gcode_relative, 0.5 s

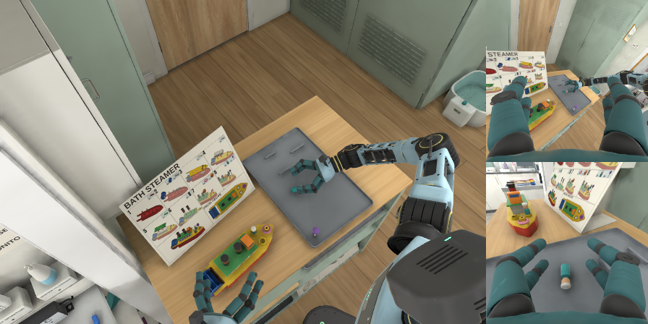R 424 -416 74, 71 63 -31, 67 -75 0, 59, tips 19 -38 131, 19 37 131, -19 38 131, -19 -38 131. L 415 72 423, 25 -95 -18, -87 -30 38, 112, tips 19 66 131, 19 -66 131, -19 -66 131, -19 66 131. Base. Camera 254 215 1241, 28 -45 -85, -89 -45 -6

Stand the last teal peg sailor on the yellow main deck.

T1 G91 G1 X0.2 Y0.9 Z-2.3 A-0.2 B0.0 C0.6 S58.9
